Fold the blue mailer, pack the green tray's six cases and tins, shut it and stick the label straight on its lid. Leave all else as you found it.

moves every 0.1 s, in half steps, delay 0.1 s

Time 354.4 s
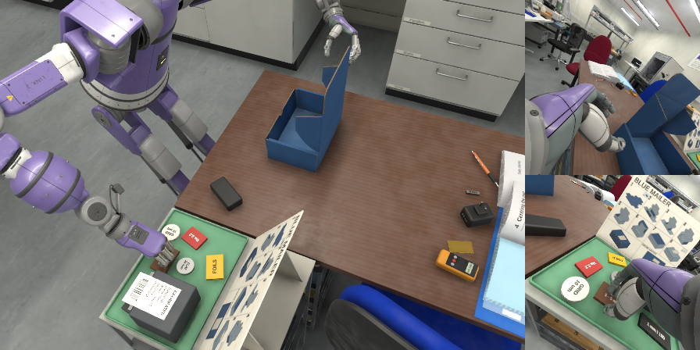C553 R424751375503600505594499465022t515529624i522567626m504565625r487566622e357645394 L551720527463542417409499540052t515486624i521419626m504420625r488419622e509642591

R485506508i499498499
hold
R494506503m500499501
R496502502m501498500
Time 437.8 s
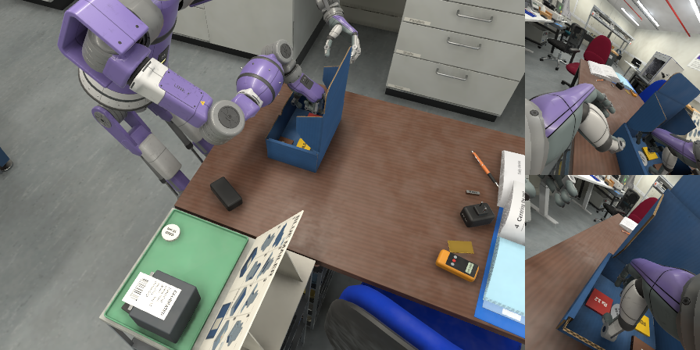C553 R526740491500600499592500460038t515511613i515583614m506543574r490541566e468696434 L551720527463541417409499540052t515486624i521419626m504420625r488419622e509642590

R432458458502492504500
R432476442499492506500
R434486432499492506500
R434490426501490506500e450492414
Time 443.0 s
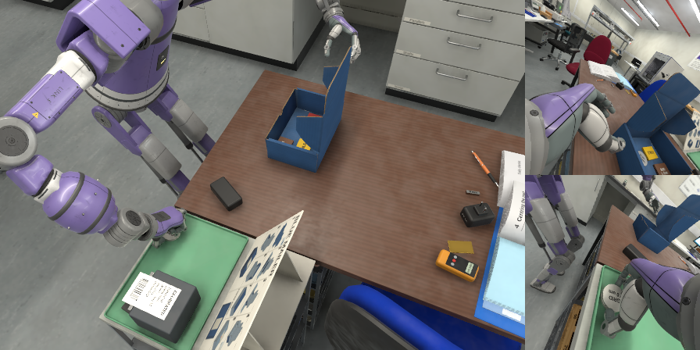C553 R428758392501600499564500577030t516516608i516578608m506543573r490541565e372652384 L551720527463542417409499540052t515486624i521419626m504420625r488419622e509642590

R500502500m500500497r500500497
R500504500m500500497r500500497
R500506500t501503500m500500497
R500506500m500500497r500500497
R500506500t501505499i501495499m500500497r500501497
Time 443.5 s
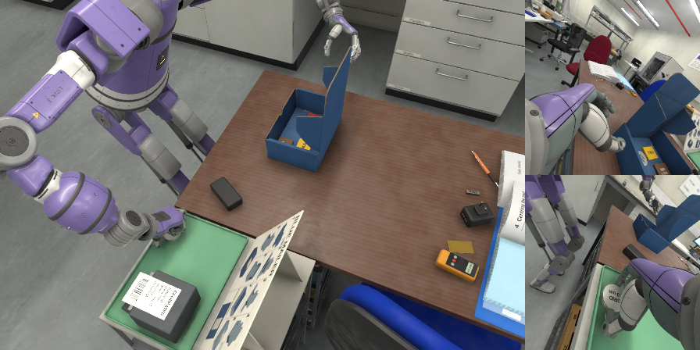C553 R429758392501600499564500577029t515516607i516577608m506543568r490541561e372652384 L551720527463542417409499540052t515486624i521419626m504420625r488419622e509642590

hold
R500506500
Rt501505499m500501498r500501499
hold
R500498500
R500490502
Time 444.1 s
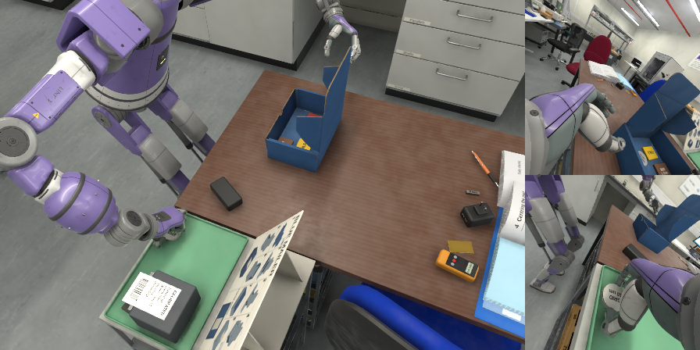C553 R429758392501600500564500577028t516518607i516577607m506544565r490542557e372652384 L551720527463542417409499540052t515486624i521419626m504420625r488419622e509642590

R500484502
R500480500
R500480500
R498480500
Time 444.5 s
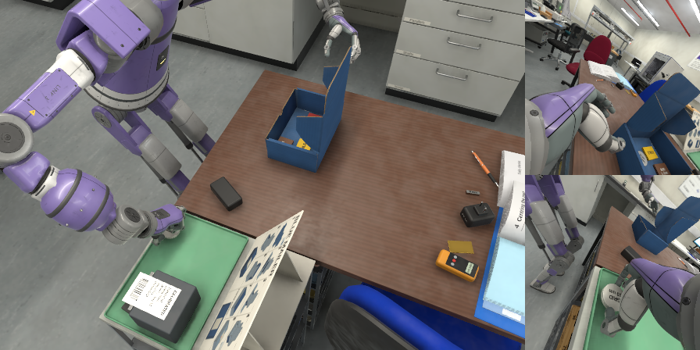C553 R429755393501600499564500577029t516518607i516578608m506544564r490542557e371650384 L551720527463542417409499540052t515486624i521419626m504420625r488419622e509642590

R498480502e485494506
R500482502
R500490500
hold
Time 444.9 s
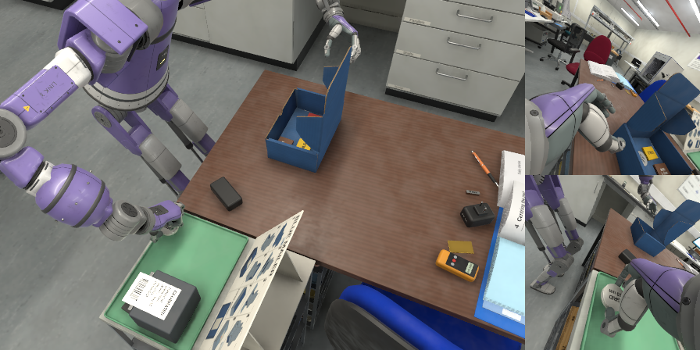C553 R428751393501600499564500577029t516518607i516578608m506544564r490542557e368648386 L551720527463542417408499540052t515486624i521419626m504420625r488419622e509642590

R500500500
hold
R504496502
R527486511500506500500
R552474520500512500500
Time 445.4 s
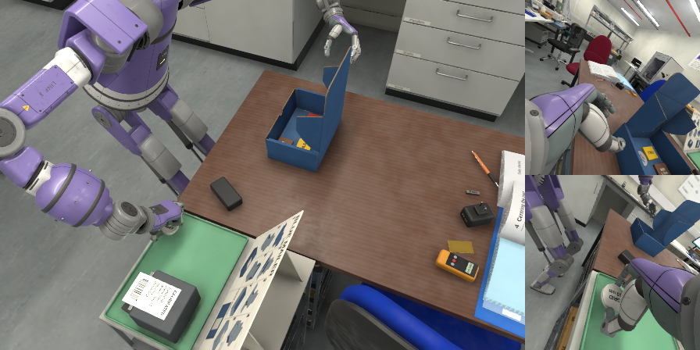C553 R429750393501600499564500577029t516518607i516578608m506544564r490542557e368648386 L551720527463542417409499540052t515486624i521419626m504420625r488419622e509642590

R565468530500514500500
R569468532500514500500
R569472532500516500500
R573474533500518500500
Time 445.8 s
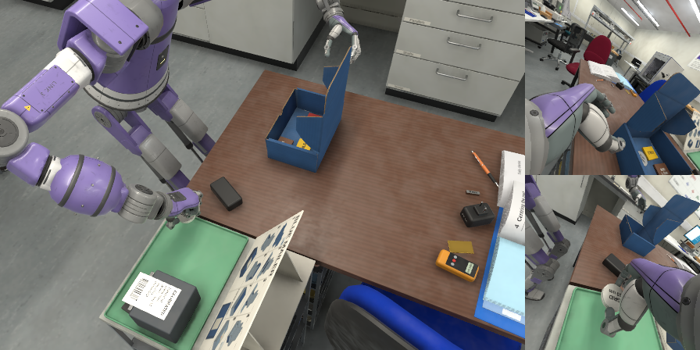C553 R442744399501600499571500570028t516518607i516578608m506544564r490542557e370649385 L551720527463542417409499540052t515486624i521419626m504420625r488419622e509642590

R573480531498522502500
R575482529498524504500
R575484527498524504500
R577484529498524504500
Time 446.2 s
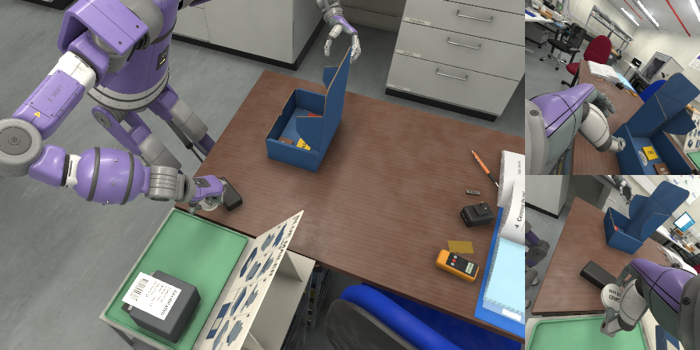C553 R459740406498600498582503557028t516518607i516578608m506544564r490542557e378655381 L551720527463542417409499540052t515486624i521419626m504420625r488419622e509642590

R574484535498526504500
R568482542498528504500
R556482553498530504500
R547482562498534502500
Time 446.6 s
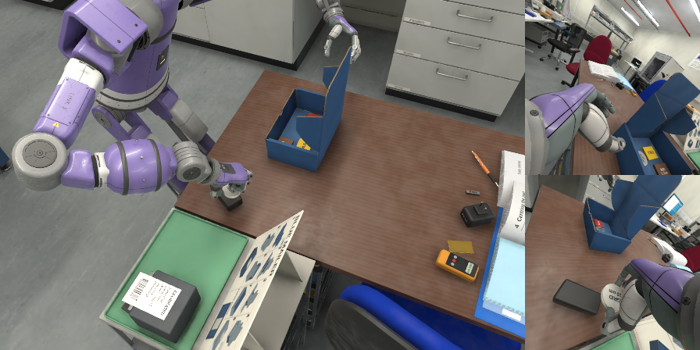C553 R472736413495600497590506542028t516518607i516578608m506544564r490542557e387660379 L551720527463542417409499540052t515486624i521419626m504420625r488419622e509642590

R540484567500536500500e559534495
R538488571500538500500
R540488569500536500500t499503499
R540488571500536498500
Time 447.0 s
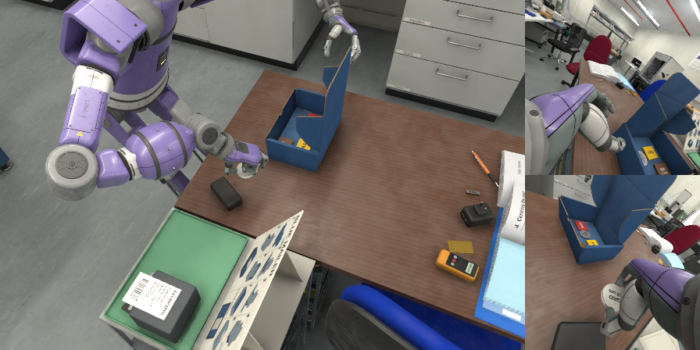C553 R481734427493600498598508518028t516518607i516578608m506544564r490542557e400668378 L551720527463542417409499540052t515486624i521419626m504420625r488419622e509642590

R538490571500536498500
R534494570500536500500
R534498568500534500500
R538500571500534500500e603552552
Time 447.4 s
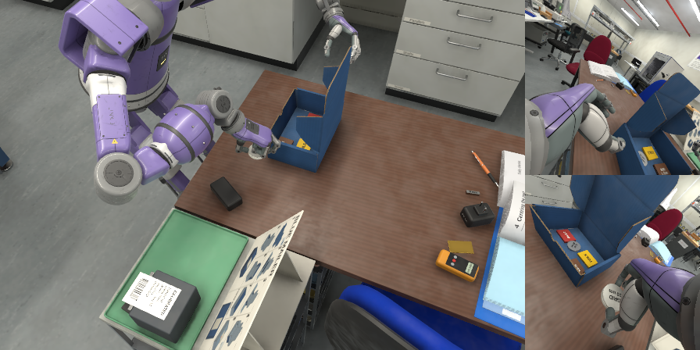C553 R488732441493600500600507493028t516518607i516578608m506544564r490542557e418680382 L551720527463542417409499540052t515486624i521419626m504420625r488419622e509642590

R538500571498526500500
R538498573498518498500
R536498571498512498500
R538496569500510498500
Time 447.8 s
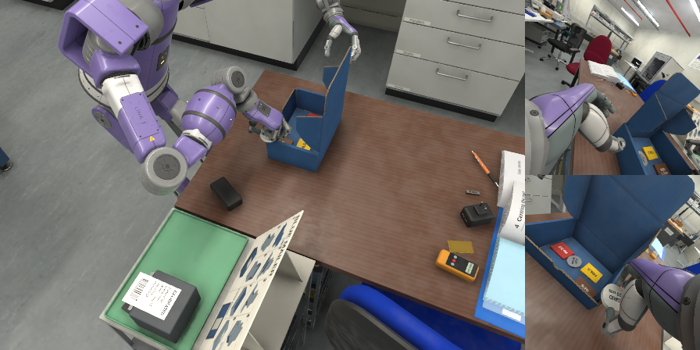C553 R497731458494600500597506475028t516518607i516578608m506544564r490542557e442692397 L551720527463542417408499540052t515486624i521419626m504420625r488419622e509642590

R540500567500506498500e567514562
R547504564498502496500
R554508555498496496500
R561514547498494496500
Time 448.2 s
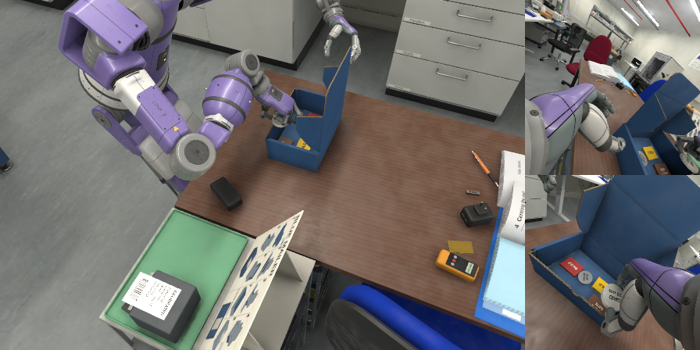C553 R506732470496600500596504472028t516518607i516578608m506544564r490542557e452694407 L551720527463542417408499540052t515486624i521419626m504420625r488419622e509642590

R564524542499496494500
R562534536499500494500
R555548525500502496500e520508539
R546560516500504496500
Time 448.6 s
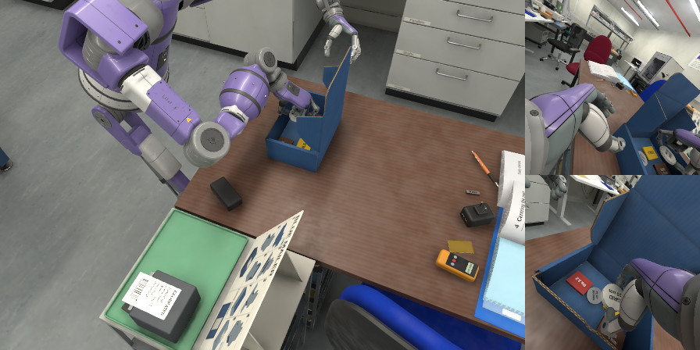C553 R520739479498600499596501474028t516518607i516578608m506544564r490542557e460696419 L551720527463542417408499540052t515486624i521419626m504420625r488419622e509642590

R535572508
R524572505
R512554499
R504538496e494508503
